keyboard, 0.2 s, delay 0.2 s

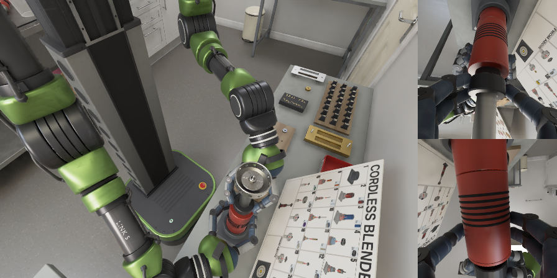R 80 534 171, 52 14 84, -85 1 53, 53, tips 0 -36 145, 12 35 146, -12 35 146. L 85 475 179, -31 77 -56, 88 1 -47, 41, tips 0 29 145, 12 -29 146, -12 -28 146. Base. Camera 1434, 0 79 61, 100 0 0

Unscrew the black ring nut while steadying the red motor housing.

R> a1 r1 w1 e6 x15 L> q12 x15
